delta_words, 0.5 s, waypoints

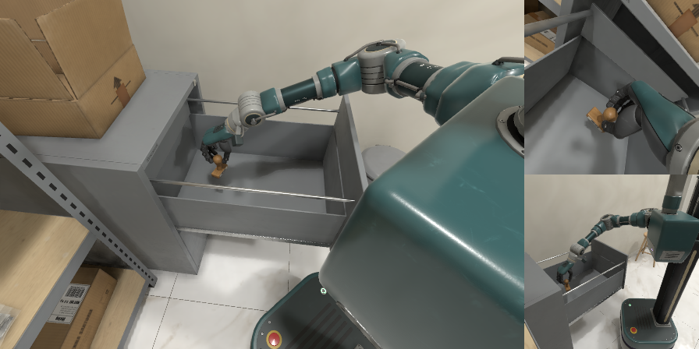R -137 552 537, -5 100 0, -99 -5 13, 26, tips 15 24 125, 21 65 126, 4 66 126, -12 60 122, -28 62 109. Camera 1113, 1 76 65, 100 -2 0

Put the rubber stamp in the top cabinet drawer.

R right 7 down 107 near 1 tipaway 0 close 4t500502499i500498500m500499499l500500500
